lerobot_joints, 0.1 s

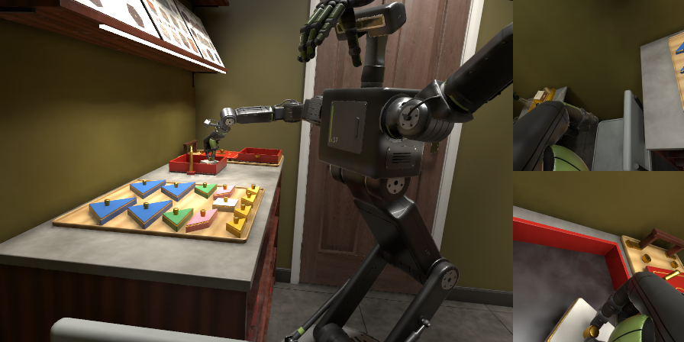R joints 102 103 -108 95 53 -67 68, 329 -681 918, -1 0 -100, 40 -92 0, 1, tips 15 35 124, 16 58 125, 7 45 63, -10 43 56, -22 42 51. L joints 7 130 38 113 122 -78 43, 341 253 1276, 0 0 -100, -100 0 0, 96, tips 15 12 123, 21 -106 124, 4 -106 125, -13 -107 122, -28 -104 102. Torso joints 405. Base. Camera 705 789 1196, -38 -90 -22, -93 38 4
{"right_j1.pos": 102.3, "right_j2.pos": 103.2, "right_j3.pos": -108.0, "right_j4.pos": 95.1, "right_j5.pos": 52.7, "right_j6.pos": -67.4, "right_j7.pos": 67.7, "right_grip.pos": 1, "right_thumb_x.pos": 15.1, "right_thumb_y.pos": 35.0, "right_thumb_z.pos": 124.1, "right_index_x.pos": 15.9, "right_index_y.pos": 57.7, "right_index_z.pos": 124.9, "right_middle_x.pos": 6.6, "right_middle_y.pos": 44.9, "right_middle_z.pos": 62.8, "right_ring_x.pos": -10.5, "right_ring_y.pos": 42.6, "right_ring_z.pos": 56.1, "right_little_x.pos": -22.0, "right_little_y.pos": 41.9, "right_little_z.pos": 51.1, "left_j1.pos": 7.2, "left_j2.pos": 130.0, "left_j3.pos": 38.0, "left_j4.pos": 113.3, "left_j5.pos": 122.1, "left_j6.pos": -78.1, "left_j7.pos": 43.1, "left_grip.pos": 100, "left_thumb_x.pos": 15.0, "left_thumb_y.pos": 12.0, "left_thumb_z.pos": 123.1, "left_index_x.pos": 21.1, "left_index_y.pos": -105.7, "left_index_z.pos": 124.2, "left_middle_x.pos": 4.0, "left_middle_y.pos": -106.2, "left_middle_z.pos": 125.3, "left_ring_x.pos": -12.6, "left_ring_y.pos": -106.9, "left_ring_z.pos": 121.5, "left_little_x.pos": -28.2, "left_little_y.pos": -104.4, "left_little_z.pos": 102.2, "t1.pos": 404.8, "forward.pos": 0.0, "left.pos": 0.0, "turn_left.pos": 0.0}

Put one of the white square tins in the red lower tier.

{"right_j1.pos": 101.8, "right_j2.pos": 103.1, "right_j3.pos": -108.7, "right_j4.pos": 95.0, "right_j5.pos": 52.4, "right_j6.pos": -66.4, "right_j7.pos": 68.5, "right_grip.pos": 0, "right_thumb_x.pos": 16.5, "right_thumb_y.pos": 48.3, "right_thumb_z.pos": 119.5, "right_index_x.pos": 17.9, "right_index_y.pos": 45.7, "right_index_z.pos": 120.3, "right_middle_x.pos": 6.6, "right_middle_y.pos": 44.3, "right_middle_z.pos": 63.5, "right_ring_x.pos": -10.7, "right_ring_y.pos": 42.9, "right_ring_z.pos": 56.0, "right_little_x.pos": -21.4, "right_little_y.pos": 41.0, "right_little_z.pos": 51.7, "left_j1.pos": 7.2, "left_j2.pos": 130.0, "left_j3.pos": 38.0, "left_j4.pos": 113.3, "left_j5.pos": 122.1, "left_j6.pos": -78.1, "left_j7.pos": 43.1, "left_grip.pos": 100, "left_thumb_x.pos": 15.0, "left_thumb_y.pos": 12.0, "left_thumb_z.pos": 123.1, "left_index_x.pos": 21.1, "left_index_y.pos": -105.7, "left_index_z.pos": 124.2, "left_middle_x.pos": 4.0, "left_middle_y.pos": -106.2, "left_middle_z.pos": 125.3, "left_ring_x.pos": -12.6, "left_ring_y.pos": -106.9, "left_ring_z.pos": 121.5, "left_little_x.pos": -28.2, "left_little_y.pos": -104.4, "left_little_z.pos": 102.2, "t1.pos": 404.9, "forward.pos": 0.0, "left.pos": 0.0, "turn_left.pos": 0.0}
